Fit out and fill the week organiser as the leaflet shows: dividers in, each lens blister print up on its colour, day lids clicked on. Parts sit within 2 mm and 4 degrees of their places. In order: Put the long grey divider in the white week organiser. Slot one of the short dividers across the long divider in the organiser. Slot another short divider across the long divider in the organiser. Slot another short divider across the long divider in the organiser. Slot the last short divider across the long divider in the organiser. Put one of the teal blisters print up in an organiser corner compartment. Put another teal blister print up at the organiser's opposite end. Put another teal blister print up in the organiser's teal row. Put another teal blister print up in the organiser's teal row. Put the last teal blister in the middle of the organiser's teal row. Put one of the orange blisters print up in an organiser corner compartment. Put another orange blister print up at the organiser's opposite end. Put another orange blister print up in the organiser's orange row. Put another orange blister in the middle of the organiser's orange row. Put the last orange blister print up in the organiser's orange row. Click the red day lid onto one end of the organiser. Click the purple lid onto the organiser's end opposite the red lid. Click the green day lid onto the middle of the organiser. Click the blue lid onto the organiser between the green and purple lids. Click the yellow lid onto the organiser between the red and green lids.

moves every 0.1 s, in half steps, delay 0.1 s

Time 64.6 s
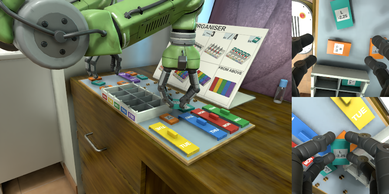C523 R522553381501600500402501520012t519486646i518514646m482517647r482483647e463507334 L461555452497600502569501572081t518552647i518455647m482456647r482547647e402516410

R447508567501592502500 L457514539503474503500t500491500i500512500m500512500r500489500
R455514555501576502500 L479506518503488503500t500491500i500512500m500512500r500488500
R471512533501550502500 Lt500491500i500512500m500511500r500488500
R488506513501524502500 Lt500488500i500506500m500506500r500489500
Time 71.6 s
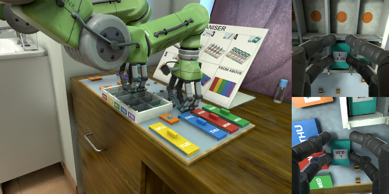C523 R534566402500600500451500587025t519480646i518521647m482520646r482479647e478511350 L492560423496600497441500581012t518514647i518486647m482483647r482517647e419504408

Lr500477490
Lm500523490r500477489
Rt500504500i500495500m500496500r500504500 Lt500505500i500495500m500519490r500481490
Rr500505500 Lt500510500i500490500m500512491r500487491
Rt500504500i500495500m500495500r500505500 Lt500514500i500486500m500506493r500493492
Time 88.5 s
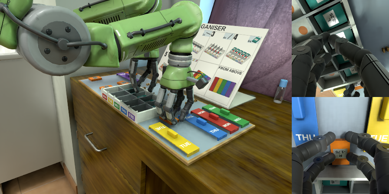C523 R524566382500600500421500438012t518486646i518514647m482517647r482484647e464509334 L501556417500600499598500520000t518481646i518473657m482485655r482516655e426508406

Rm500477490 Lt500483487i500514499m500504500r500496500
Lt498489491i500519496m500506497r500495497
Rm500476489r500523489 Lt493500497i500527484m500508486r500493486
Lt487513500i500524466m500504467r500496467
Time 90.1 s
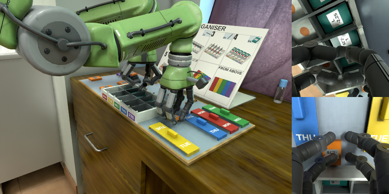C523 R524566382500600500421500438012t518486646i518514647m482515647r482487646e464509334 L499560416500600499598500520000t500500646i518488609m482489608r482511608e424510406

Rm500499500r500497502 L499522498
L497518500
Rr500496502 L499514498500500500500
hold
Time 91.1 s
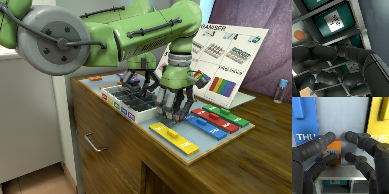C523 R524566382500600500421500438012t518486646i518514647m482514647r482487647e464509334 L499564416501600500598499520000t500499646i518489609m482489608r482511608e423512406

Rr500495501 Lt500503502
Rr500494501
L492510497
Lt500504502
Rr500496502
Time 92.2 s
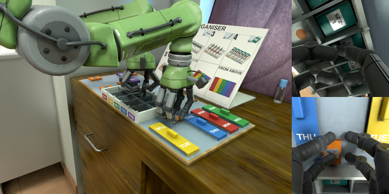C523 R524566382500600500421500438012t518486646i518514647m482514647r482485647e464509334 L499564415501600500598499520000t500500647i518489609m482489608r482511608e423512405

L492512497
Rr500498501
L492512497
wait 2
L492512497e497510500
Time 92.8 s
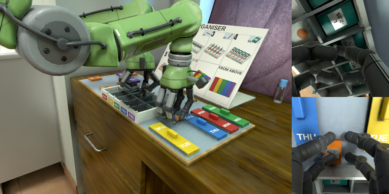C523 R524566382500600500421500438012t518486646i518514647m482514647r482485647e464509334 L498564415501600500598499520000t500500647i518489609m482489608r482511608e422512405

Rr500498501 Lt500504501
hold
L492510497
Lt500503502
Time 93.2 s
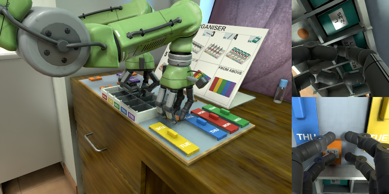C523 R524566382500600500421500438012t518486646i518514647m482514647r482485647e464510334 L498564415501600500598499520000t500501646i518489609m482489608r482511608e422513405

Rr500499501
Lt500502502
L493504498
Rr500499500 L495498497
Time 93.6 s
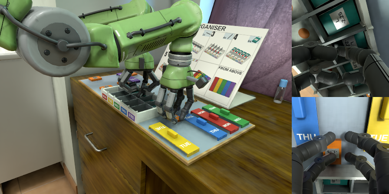C523 R524566382500600500421500438012t518486646i518514647m482514647r482485647e464510334 L498564415501600500598499520000t500501647i518489609m482489608r482511608e422513405

L501484502
L508470503t501500500
L515462493t500498499
L518464474
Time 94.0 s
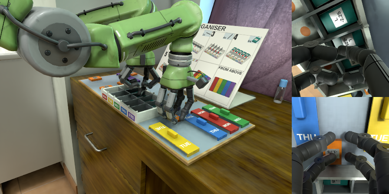C523 R524566382500600500421500438012t518486646i518514647m482514647r482485646e464510334 L499560415500600499598500520000t500502648i518489609m482489608r482511608e423512405

L520476459t500498499
L522488455
L514496470
hold
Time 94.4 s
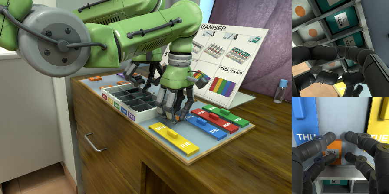C523 R524566382500600500421500438012t518486646i518514647m482514647r482485646e464510334 L503556407500600500598500520000t500500647i518489609m482489608r482511608e428508403

hold
hold
Rr500500501
hold
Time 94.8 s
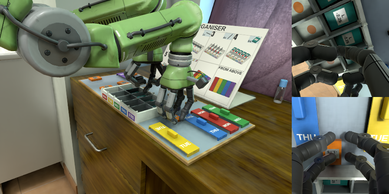C523 R524566382500600500421500438012t518486646i518514647m482514647r482485647e464510334 L503556407500600499598500520000t500500647i518489609m482489608r482511608e428508403

L500500500
hold
L498500501
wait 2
L495504522
L494510545
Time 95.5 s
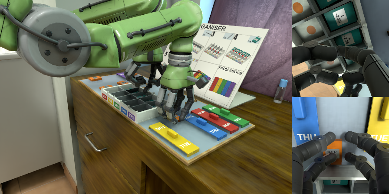C523 R524566382500600500421500438012t518486646i518514647m482514647r482486647e464510334 L504556407500600499598500520000t500500647i518489609m482489608r482511608e428508403

L493512559
L494512555
L496518535
R497502497500500500500 L498524513
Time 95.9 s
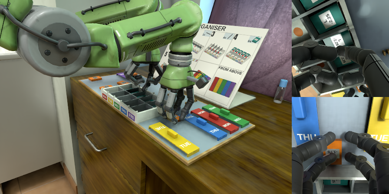C523 R524566382500600500421500438012t518486646i518514647m482514647r482486647e464510334 L503560419500600499598500520000t500500647i518489609m482489608r482511608e427510407

L497524500503500500500
L497522497
L499518498
R497502500 L498514501
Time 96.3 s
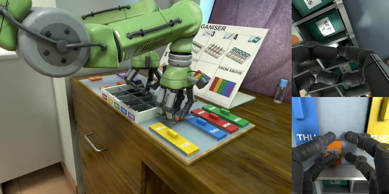C523 R524566382500600501421500439012t518486646i518514647m482514647r482486647e463510334 L502564419500600500598500520000t500500647i518489609m482489608r482511608e427511407

Rr500499500 L497510500
L496510498t500502501
L497508497t500503502
L496508495t500504502
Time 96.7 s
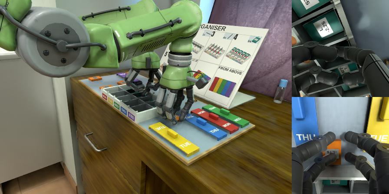C523 R524566382500600500421500439012t518486646i518514647m482514647r482486646e463510334 L503565419500600500598500520000t500497645i518489609m482489608r482511608e427511407

L496508495
L496508495t500506503
L498508494
Lt499507503
L498508494
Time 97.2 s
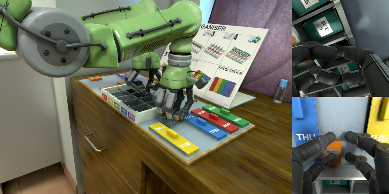C523 R524566382500600500421500439012t518486646i518514647m482514647r482486646e463510334 L503564419500600500598500520000t501497646i518489609m482489608r482511608e428511407

Lt499508503
L499508496t499508504
L499508496t499509504
hold
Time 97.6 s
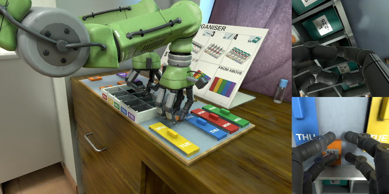C523 R523566382500600500421500439012t518486646i518514647m482514647r482486646e463510334 L503564418500600500598500520000t500497645i518489609m482489608r482511608e428511407

L498508494t500510504
Lt500510504
L499510496t500510504
Rr500500501 L499510496t500510504
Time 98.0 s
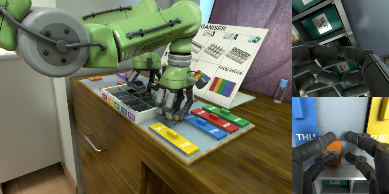C523 R523566382500600500421500439012t518486646i518514647m482514647r482486646e463510334 L504564418500600500598500520000t500498646i518489609m482489608r482511608e428511407

hold
L498510494
Lt500510504
Rr500499501 L498510494t500510504
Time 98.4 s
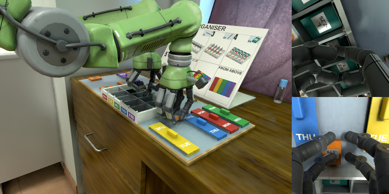C523 R523566382500600500421500439012t518486646i518514647m482514647r482486647e464510334 L504564417500600500598500520000t500499646i518489609m482489608r482511608e428511406

Lt500510504
L498510494t500510504
hold
Rr500499500 L499504496
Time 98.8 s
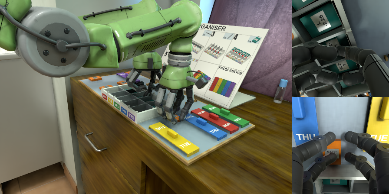C523 R523566382500600500421500439012t518486646i518514647m482514647r482486647e464510334 L504564417500600501598500520000t501500647i518489609m482489608r482511608e429511406

L497498497
L493484498
L488472495
Rr500498501 L490462482t500497499
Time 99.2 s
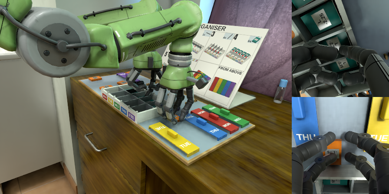C523 R524566382500600500421500439012t518486646i518514647m482514647r482487646e464510334 L504563417500600500598500520002t500507650i518489609m482489608r482511608e428510406

L495464467t500492497
L499476453t500492497
Rr500498501 L501488449
L500496466
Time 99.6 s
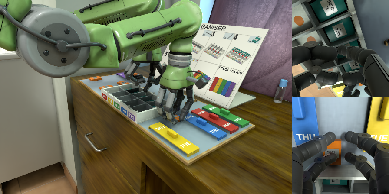C523 R524566382500600500421500439012t518486646i518514647m482514647r482486647e463510334 L503556409500600500598500520000t500501647i518489609m482489608r482511608e428508403

Rr500498501
hold
hold
Lt501503501i500499504m500499504r500501504
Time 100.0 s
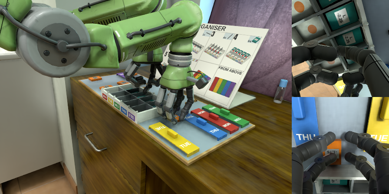C523 R524566382500600500421500438012t518486646i518514647m482514647r482486646e463510334 L503556406500600500598500520000t500500647i518489609m482489608r482511608e428508403

Lt505521506i500491521m500490521r500509521
Lt510545507i500467537m500466537r500533537
Rr500497501 Lt514560500i500451532m500450532r500549532
Lt513550493i500450514m500449515r500550515
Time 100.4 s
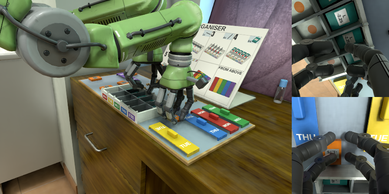C523 R524566382500600500421500438012t518486646i518514647m482514647r482486646e463510334 L503556406500600500598500520050t508534655i518468641m482468640r482532640e428508403

Lt507529492
Lt503511496i500486498m500486498r500515498
Li500495499r500505499
hold
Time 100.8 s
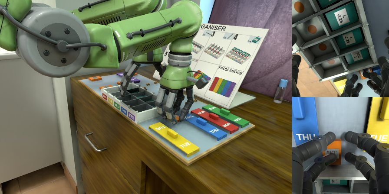C523 R524566382500600500421500438012t518486646i518514647m482514647r482486646e463510334 L503556407500600500598500520126t517573647i518428647m482427647r482572647e428508403

Rt500494500i500506500m500506500r500491501 L486500512500488500500t501494500i500506500m500505500r500494500
Rr500489501 L463500537498466501500t501488500i500512500m500511500r500488500
R498484501497502497500t500495500r500488501 L440498565497442503500t500489500i500512500m500511500r500489500e457508521
R498456501492502494500 L422498588497424505500t500492499i500511499m500510499r500489499e447510524
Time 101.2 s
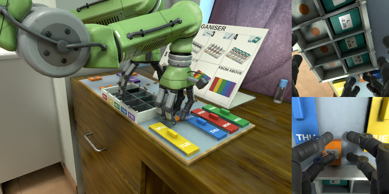C523 R524566382500600500421500438020t518481647i518518647m482518647r482483646e463510334 L500556410499600500595501530117t519567647i518433647m482432647r482567647e425508404

R502444509487504490500r500498500 L412498600498414507500t500495500i500511500m500510500r500489500
R508460519484504487500r500503500 L406500602499410508500t500495500i500512500m500511500r500489500
R510482521485504489500r500505500 L406500602501408510500t500494500i500512500m500512500r500488500
R506492513 L407498604501408510500t500493500i500512500m500511500r500488500
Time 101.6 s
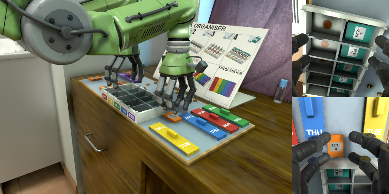C523 R525557384507599491420500441024t518480647i518520647m482520647r482477647e465505338 L481556431497600496557505582090t519556647i518450647m482448647r482551647e411509409

L409498602502410511500t500492500i500512500m500511500r500488500
L407498601505410512500t500492500i500512500m500512500r500488500
L407498601505410512500t500491500i500512500m500512500r500488500
L407500601505410512500t500491500i500512500m500512500r500488500
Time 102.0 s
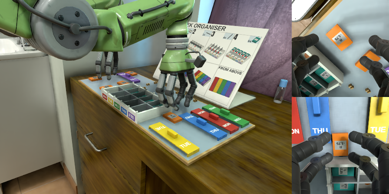C523 R526557385508599489419500441024t518480647i518520647m482520647r482479647e465504338 L465556449493600494504507600069t519548647i518463647m482460647r482538647e405506411

L414506593505418512500t500491500i500512500m500512500r500488500
L429512577505430512500t500489500i500505500m500511500r500495500
L452514552505452509500t500488500i500505500m500506500r500495500
L477508525502476506500t500487500m500504500
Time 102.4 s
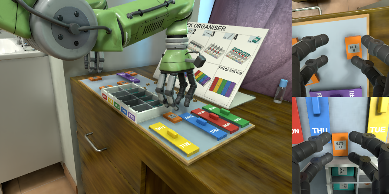C523 R526557385508599489419500441024t518480647i518520647m482520647r482480647e465504338 L446557469490599490444503583041t519533647i518476647m482476647r482525647e403504417

Lt500498499i500505499m500505499r500494499
Lt500495498i500510497m500510497r500489497
Lt500498500i500501500m500502500r500498500
Lt500493499i500504499m500504499r500496499
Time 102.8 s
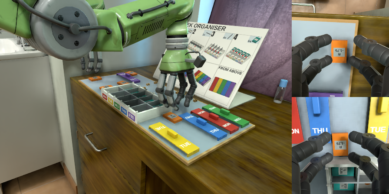C523 R526557385508599489419500441024t518480647i518520647m482520647r482480647e465504338 L445558471489599490440501580028t518526646i518481646m482481646r482519646e403504417

Lt500500501i500495501m500495501r500505501
R500500497 L500498497t500500501
hold
R500500497 L500498497i500498501
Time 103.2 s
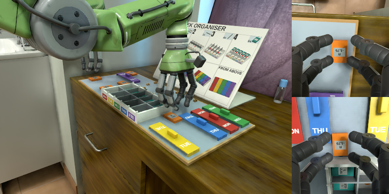C523 R526557385508599489419500441024t518480647i518520647m482520647r482480647e465505338 L445558471489599491440501580027t518523647i518480646m482480646r482520646e403504417

hold
hold
R499516498
R500534497499500498500
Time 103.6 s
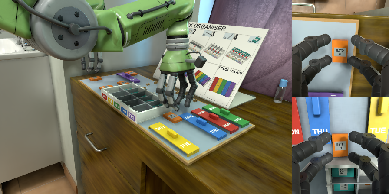C523 R526557385508599489419500441024t518480647i518520647m482520647r482480647e465505338 L445558471489599491440501580028t519522647i518478647m482479646r482521646e403504417

R500540497
R500530500
R500520500
R499512498
